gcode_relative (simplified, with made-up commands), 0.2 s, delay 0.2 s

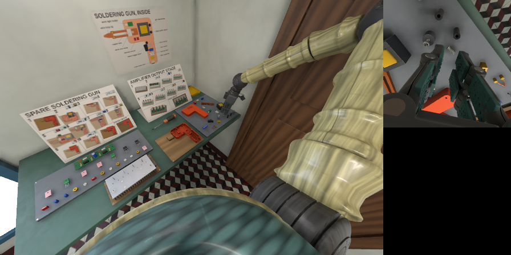R 654 -566 874, 14 14 -98, -70 71 0, 20. Base. Head -27 47. Camera 122 -37 1454, 61 -30 -73, -45 -89 0

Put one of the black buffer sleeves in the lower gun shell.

G91 G1 X-4.7 Y-3.2 Z-8.0
